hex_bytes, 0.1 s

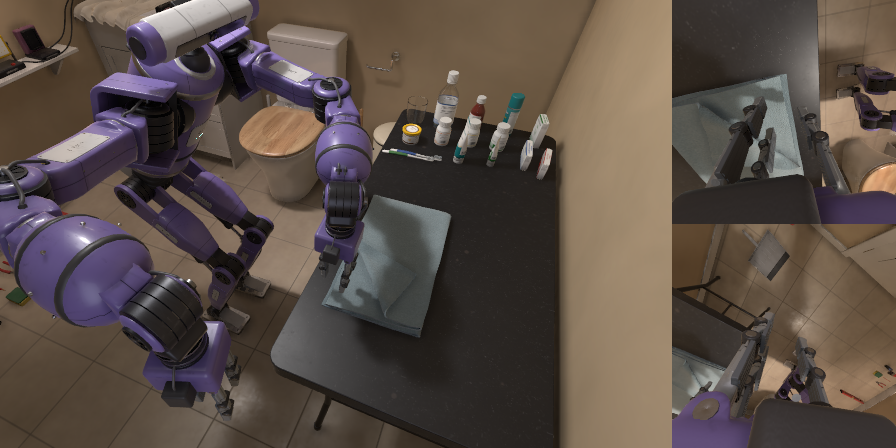R -199 633 227, 0 100 0, -100 0 4, 40. L -2 748 550, -6 100 2, -94 -6 34, 42. Camera 833, 0 72 69, 100 0 0

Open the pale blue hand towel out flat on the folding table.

8007FF800800800800B0B8827E58BE7EE7F581EB42
